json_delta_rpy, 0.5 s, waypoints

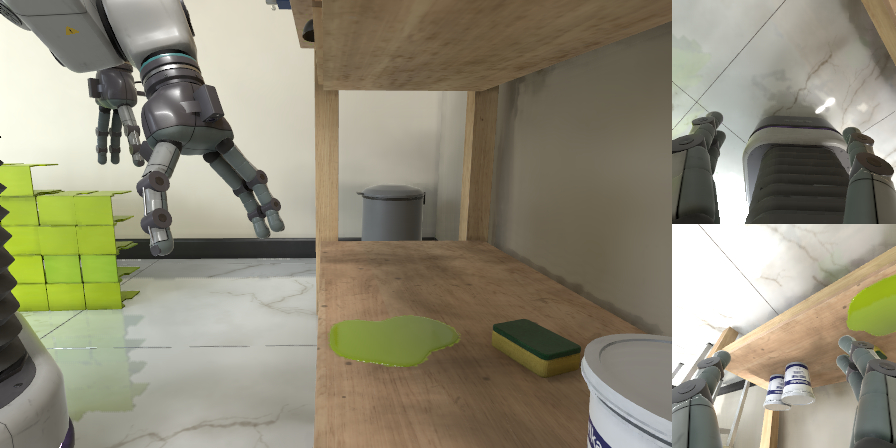R 343 -361 200, 4 -44 -90, 98 21 -6, 119, tips 0 -69 146, 12 67 147, -12 67 147. L 405 78 264, 0 0 -100, 0 -100 0, 126, tips 0 75 145, 12 -74 147, -12 -74 147. Camera 139 -709 278, 72 67 -18, 69 -73 0

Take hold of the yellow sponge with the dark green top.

{"right": {"position": {"x": -1.6, "y": 0.5, "z": -59.1}, "rotation": {"roll": -0.2, "pitch": 0.8, "yaw": 0.0}, "grip": 0.95, "thumb": {"thumb_x": 0.0, "thumb_y": 0.9, "thumb_z": 0.2}, "index": {"index_x": 0.0, "index_y": -0.1, "index_z": -0.2}, "middle": {"middle_x": 0.0, "middle_y": -0.1, "middle_z": -0.2}}, "left": {"position": {"x": -0.9, "y": 0.2, "z": -59.8}, "rotation": {"roll": -0.3, "pitch": 0.5, "yaw": 0.0}}}
